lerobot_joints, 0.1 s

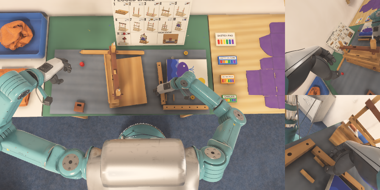R joints 44 40 -59 100 81 -65 -54, 395 -119 24, 0 0 -100, -10 100 0, 32, tips 15 23 124, 24 71 125, 7 70 125. L joints 80 74 -31 123 96 -95 23, 390 310 412, 0 0 -100, -91 42 0, 32, tips 16 -24 124, 24 -71 125, 7 -70 126. Torso joints 330. Base. Camera 178 5 1154, 18 -1 -98, 0 -100 0
{"right_j1.pos": 43.7, "right_j2.pos": 40.0, "right_j3.pos": -58.8, "right_j4.pos": 99.6, "right_j5.pos": 80.7, "right_j6.pos": -64.7, "right_j7.pos": -53.6, "right_grip.pos": 33, "right_thumb_x.pos": 15.2, "right_thumb_y.pos": 23.3, "right_thumb_z.pos": 124.4, "right_index_x.pos": 23.9, "right_index_y.pos": 70.5, "right_index_z.pos": 125.4, "right_middle_x.pos": 6.6, "right_middle_y.pos": 70.1, "right_middle_z.pos": 125.3, "left_j1.pos": 80.3, "left_j2.pos": 74.0, "left_j3.pos": -30.8, "left_j4.pos": 123.2, "left_j5.pos": 96.0, "left_j6.pos": -94.9, "left_j7.pos": 23.3, "left_grip.pos": 33, "left_thumb_x.pos": 15.5, "left_thumb_y.pos": -23.7, "left_thumb_z.pos": 124.4, "left_index_x.pos": 23.7, "left_index_y.pos": -70.6, "left_index_z.pos": 125.4, "left_middle_x.pos": 6.8, "left_middle_y.pos": -70.0, "left_middle_z.pos": 125.7, "t1.pos": 329.7, "forward.pos": 0.0, "left.pos": 0.0, "turn_left.pos": 0.0}

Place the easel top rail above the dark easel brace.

{"right_j1.pos": 43.7, "right_j2.pos": 40.1, "right_j3.pos": -58.8, "right_j4.pos": 99.6, "right_j5.pos": 80.6, "right_j6.pos": -64.6, "right_j7.pos": -53.6, "right_grip.pos": 34, "right_thumb_x.pos": 15.3, "right_thumb_y.pos": 23.0, "right_thumb_z.pos": 124.4, "right_index_x.pos": 23.8, "right_index_y.pos": 70.6, "right_index_z.pos": 125.3, "right_middle_x.pos": 6.5, "right_middle_y.pos": 70.3, "right_middle_z.pos": 125.4, "left_j1.pos": 80.3, "left_j2.pos": 74.0, "left_j3.pos": -30.8, "left_j4.pos": 123.2, "left_j5.pos": 96.0, "left_j6.pos": -94.9, "left_j7.pos": 23.3, "left_grip.pos": 33, "left_thumb_x.pos": 15.8, "left_thumb_y.pos": -24.2, "left_thumb_z.pos": 124.4, "left_index_x.pos": 23.7, "left_index_y.pos": -70.7, "left_index_z.pos": 125.3, "left_middle_x.pos": 6.8, "left_middle_y.pos": -70.0, "left_middle_z.pos": 125.6, "t1.pos": 329.8, "forward.pos": 0.0, "left.pos": 0.0, "turn_left.pos": 0.0}
